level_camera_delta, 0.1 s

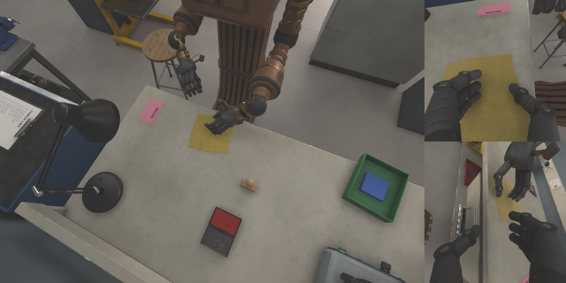R -132 781 565, 33 55 -77, -30 -71 -63, 49, tips 0 -34 145, 23 33 146, 0 33 146, -23 33 146. L -57 816 417, -72 68 10, 33 22 92, 50, tips 0 34 145, 23 -33 147, 0 -33 146, -23 -33 146. Camera 840, -7 93 37, 100 8 0

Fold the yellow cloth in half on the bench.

R500500500500500500499t500500500i500500500m500500500r500500500 L494500513500501500501t500501500i500501500m500500500r500501500
